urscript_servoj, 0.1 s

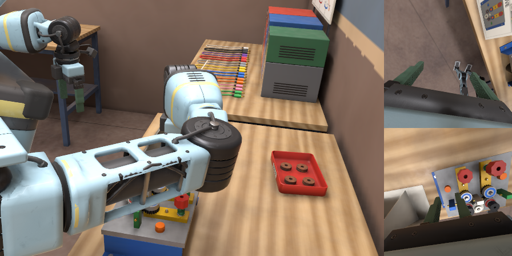R joints 106 6 -84 73 83 -94 115, 533 11 159, -1 -1 -100, -75 -66 1, 34. L joints 114 75 -86 117 -87 95 -137, 412 381 208, 0 0 -100, 0 -100 0, 110. Torso joints 445. Base. Camera 29 -636 654, 58 68 -45, 78 -62 6
servoj([1.8574, 0.1000, -1.4629, 1.2691, 1.4492, -1.6489, 2.0120]) # right
rq_move(177) # right
servoj([1.9963, 1.3104, -1.5036, 2.0500, -1.5128, 1.6593, -2.3982]) # left
rq_move(0) # left
set_torso([0.445])
set_base([0.000, 0.000, 0.0000])

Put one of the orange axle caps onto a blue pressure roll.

servoj([1.8565, 0.1024, -1.4620, 1.2732, 1.4469, -1.6454, 2.0069]) # right
